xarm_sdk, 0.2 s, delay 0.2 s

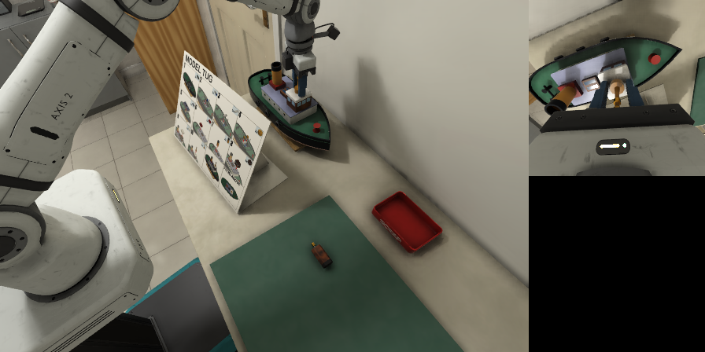R 742 101 179, 0 0 -100, -35 -94 0, 33. Base. Camera 307 -386 675, 28 50 -82, 79 -60 -10
arm.set_servo_cartesian([741.9, 101.1, 179.4, -179.9, 0.3, -20.2])
arm.set_gripper_position(253)
base.move(0.0, 0.0, 0.0)

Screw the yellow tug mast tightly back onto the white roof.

arm.set_servo_cartesian([741.9, 101.0, 179.7, -179.9, 0.3, -21.1])
arm.set_gripper_position(145)
base.move(0.1, 0.0, 0.0)
